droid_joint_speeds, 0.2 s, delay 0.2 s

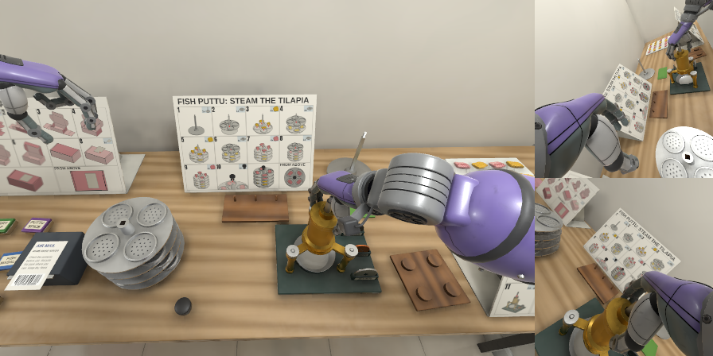R joints 52 56 -59 136 36 -75 49, 369 -122 205, 0 0 -100, 93 38 0, 59, tips 14 10 124, 24 84 125, 6 84 125, -10 42 56. L joints 103 77 -83 92 113 -70 -37, 448 355 364, 0 0 -100, -64 77 0, 52, tips 15 -13 125, 24 -80 125, 6 -80 125, -10 -40 66. Torso joints 527. Base. Head 0 48. Camera 97 -1 621, 67 0 -74, 0 -100 0

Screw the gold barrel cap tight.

[0.00, -0.04, -0.01, 0.00, -0.03, -0.08, 0.05, 0.54, 0.007, -0.001, -0.001, -0.005, -0.003, 0.000, 0.000, 0.000, 0.000, 0.000, 0.005, -0.004, 0.00, 0.00, 0.00, 0.00, 0.00, 0.00, 0.00, 0.46, 0.000, 0.000, 0.000, 0.000, 0.000, 0.000, 0.000, 0.000, 0.000, 0.000, 0.000, 0.000, 0.000, 0.000, 0.000, 0.00, 0.00, 0.00]
